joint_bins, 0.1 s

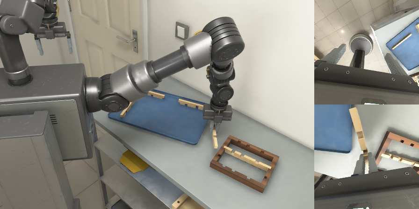R joints 16 126 -73 117 -30 12 -74, 148 -660 94, -1 1 -100, -20 -98 -1, 11. L joints 144 -6 -122 93 -47 52 -165, 457 -22 340, 0 0 -100, 0 -100 0, 110. Torso joints 783. Base. Camera -700 -297 938, 77 -11 -62, -13 -99 1

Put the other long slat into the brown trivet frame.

129 129 119 125 134 130 109 0 128 128 128 128 128 128 128 255 128 128 128 128
